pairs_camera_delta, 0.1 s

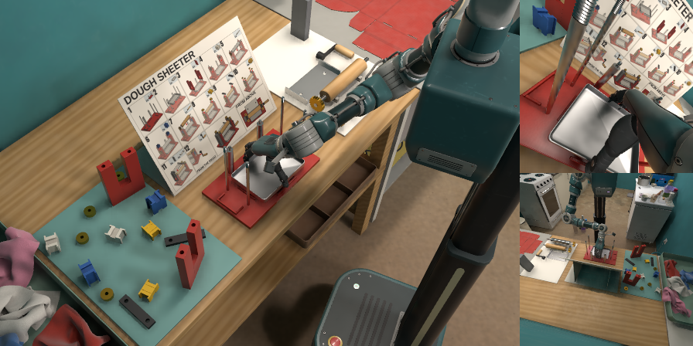R 13 -7 1491, 0 60 80, -76 -52 39, 96, tips 16 -24 117, 21 107 122, 5 108 124, -12 106 122, -28 105 102. Base. Camera 1220, 0 -60 -80

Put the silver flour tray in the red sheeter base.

position x=+1 y=+1 z=+2 thumb thumb_x=-3 thumb_y=+9 thumb_z=+3 index index_x=+0 index_y=-12 index_z=+3 middle middle_x=+0 middle_y=-2 middle_z=+0 ring ring_x=+1 ring_y=-8 ring_z=+2 little little_x=+0 little_y=+0 little_z=+0
